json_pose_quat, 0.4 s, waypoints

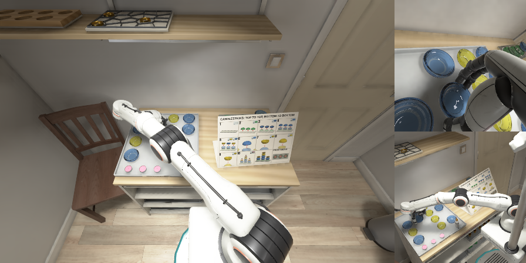R 697 431 36, 1 0 -100, 61 -79 1, 80, tips 21 14 177, 34 115 178, 9 115 178, -13 58 83, -30 58 75. Base. Head 0 50. Camera 19 159 828, 64 0 -77, 0 -100 0
{"arm": {"position": [0.697, 0.431, 0.036], "rotation": [0.003, 0.946, 0.324, 0.003], "gripper": 0.080, "thumb": [0.021, 0.014, 0.177], "index": [0.034, 0.115, 0.178], "middle": [0.009, 0.115, 0.178], "ring": [-0.013, 0.058, 0.083], "little": [-0.030, 0.058, 0.075]}, "base": [0.000, 0.000, 0.000], "head": [-0.001, 0.881]}

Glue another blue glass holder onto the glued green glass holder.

{"arm": {"position": [0.697, 0.431, 0.066], "gripper": 0.065, "thumb": [0.022, 0.027, 0.176], "index": [0.033, 0.107, 0.177], "middle": [0.009, 0.110, 0.177], "ring": [-0.014, 0.060, 0.080], "little": [-0.030, 0.060, 0.072]}, "base": [0.000, 0.000, 0.001], "head": [-0.006, 0.881]}
